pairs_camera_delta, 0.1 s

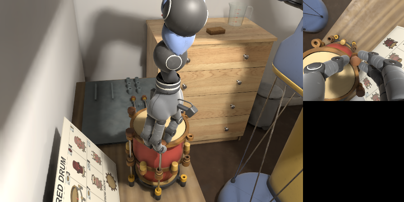R 33 113 714, -3 82 58, -66 41 -63, 20, tips 0 -21 176, 15 19 177, -15 24 178. Base. Camera 782, 3 -81 -58

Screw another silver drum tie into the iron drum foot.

position x=-1 y=+0 z=+1 rotation rx=+0.0 ry=-0.3 rz=-0.2 grip=+8 thumb thumb_x=+0 thumb_y=-5 thumb_z=+0 index index_x=+0 index_y=+5 index_z=+0 middle middle_x=+0 middle_y=+4 middle_z=+0 | base forward=+0 left=+0 turn_left=+0.0
